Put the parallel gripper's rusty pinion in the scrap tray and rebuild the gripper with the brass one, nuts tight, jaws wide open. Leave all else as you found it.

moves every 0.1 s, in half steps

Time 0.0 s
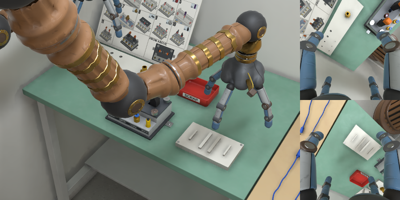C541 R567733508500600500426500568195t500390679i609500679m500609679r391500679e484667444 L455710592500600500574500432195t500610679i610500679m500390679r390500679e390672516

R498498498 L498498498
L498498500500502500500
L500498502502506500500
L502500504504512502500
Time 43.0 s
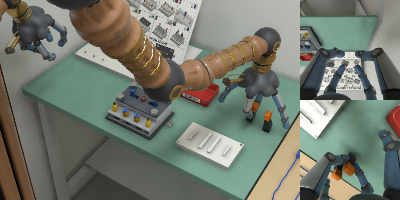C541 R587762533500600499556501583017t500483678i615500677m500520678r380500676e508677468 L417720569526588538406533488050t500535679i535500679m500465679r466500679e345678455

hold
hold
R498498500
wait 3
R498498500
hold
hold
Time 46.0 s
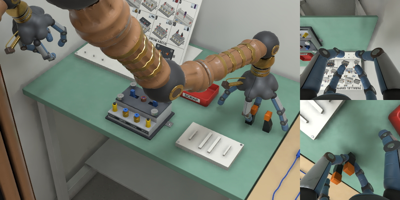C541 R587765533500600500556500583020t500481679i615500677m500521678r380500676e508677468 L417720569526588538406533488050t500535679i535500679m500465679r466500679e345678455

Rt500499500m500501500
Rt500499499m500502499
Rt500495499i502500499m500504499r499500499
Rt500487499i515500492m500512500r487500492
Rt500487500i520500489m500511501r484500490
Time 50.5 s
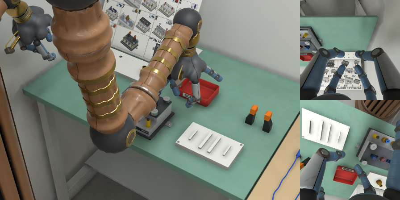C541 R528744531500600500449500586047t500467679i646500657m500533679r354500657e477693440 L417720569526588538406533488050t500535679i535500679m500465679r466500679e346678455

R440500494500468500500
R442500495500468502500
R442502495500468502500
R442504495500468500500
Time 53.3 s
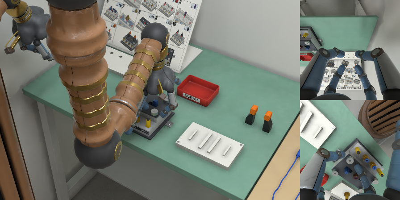C541 R505755528500600500417500556047t500467679i646500657m500533679r354500657e470695431 L417720570526588538406533488050t500535679i535500679m500465679r466500679e346679455

R498504498
R498504498
R498504500
R500502500
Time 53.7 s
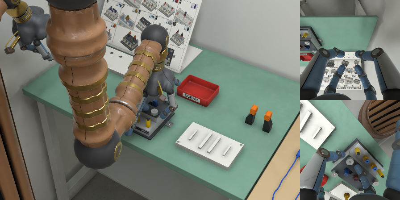C541 R505756528500600500417500556047t500467679i646500657m500533679r354500657e470695430 L417720570526588538406533488050t500535679i535500679m500465679r466500679e346679455

R500502498
hold
R500504496
R500506498
R500508496
R500508496
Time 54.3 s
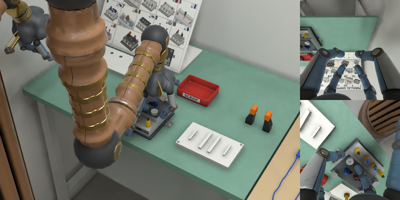C541 R504757529500600501417500556047t500467679i646500657m500533678r354500657e470694431 L417720570526588538406533488050t500535679i535500679m500465679r466500679e346679455

R500506496498500500500
hold
hold
R501504494
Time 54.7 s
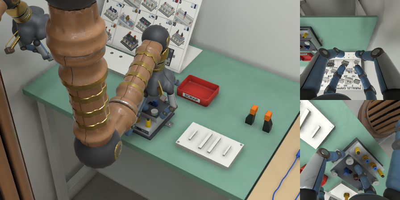C541 R504757529499600500417499556047t500467679i646500657m500534678r354500657e470694431 L417720570526588538406533488050t500535679i535500679m500465679r466500679e346679455

R501500494
R501500494
hold
Rm500499500
hold
Rt500503500m500498500
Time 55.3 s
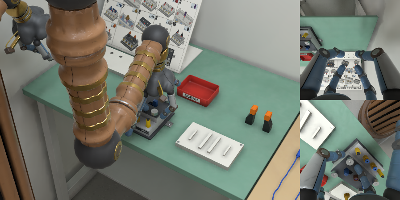C541 R505756528500600500417500556046t500467679i646500657m500533678r354500657e470695431 L417720570526588538406533488050t500535679i535500679m500465679r466500679e346679455

Rt500505500m500496500
R500500498t500505500
Rt500505500m500496500
R500498498t500505500m500496500
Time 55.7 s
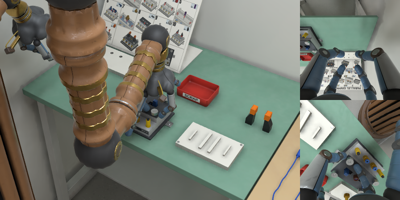C541 R505756528500600500417500556036t500474679i646500657m500529679r354500657e470695431 L417720570526588538406533488050t500535679i535500679m500465679r466500679e346679455

Rt500505500m500496500
Rt500505500m500496500
Rt500505500m500496500
Rt500505500m500496500
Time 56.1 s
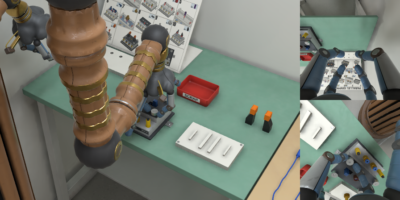C541 R505756528500600500417500556025t500480679i646500657m500525679r354500657e470695431 L417720570526588538406533488050t500535679i535500679m500465679r466500679e346679455

Rt500506500m500495500
Rt500500499m500495500
Rm500495500
R498500500t500504499m500498499
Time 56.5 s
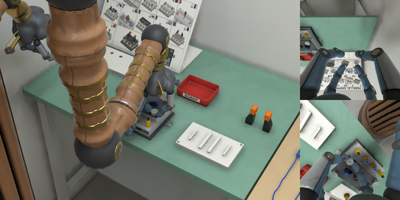C541 R505756528500600500417500556020t500480679i646500657m500520679r354500657e470694431 L417720569526588538406533488050t500535679i535500679m500465679r466500679e346679455

Rt500509497i496500503m500493496r504500503
Rt500512495i493500506m500489493r507500506
Rt500512494i492500506m500487493r508500506
R498498498i492500506r508500506
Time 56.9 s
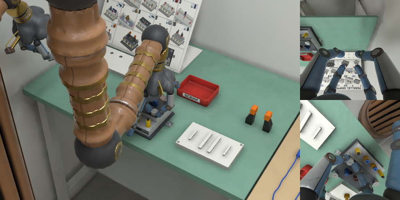C541 R505756528500600499417500556016t500483679i639500663m500519678r361500663e470695431 L417720569526588538406533488050t500535679i535500679m500465679r466500679e346679455

Ri492500506r508500506
Rt500511494i492500505r508500505
Ri492500505r508500505
Ri492500505r508500505
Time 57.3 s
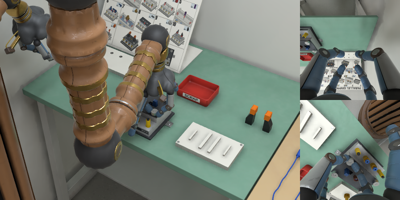C541 R505756528500600499417500556016t500484679i629500669m500519678r371500670e470695431 L417720570526588538406533488050t500535679i535500679m500465679r466500679e346679455

Ri492500505r508500505
Ri492500504r509500505
R500498498i492500504r509500504
Ri493500504r507500504
